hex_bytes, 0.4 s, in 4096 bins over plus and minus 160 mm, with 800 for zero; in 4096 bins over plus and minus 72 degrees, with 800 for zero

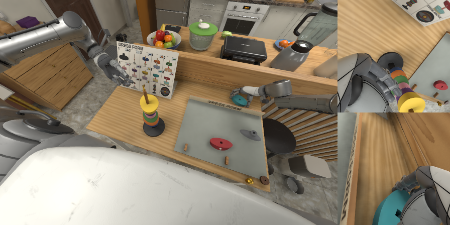R 489 637 476, 0 100 0, -65 0 76, 104, tips 8 -12 132, 25 107 136, 6 110 135, -12 106 131. L -182 356 386, 78 10 -62, 6 -99 -9, 27, tips 14 -24 135, 25 -68 137, 7 -66 137, -11 -43 72. Base. Camera 656, 0 86 51, 100 0 0

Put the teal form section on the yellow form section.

8078027978008008002548007FF7F48008008008008008008008008007FC803803800800800BD7800800800800800800800800800800800800800800800
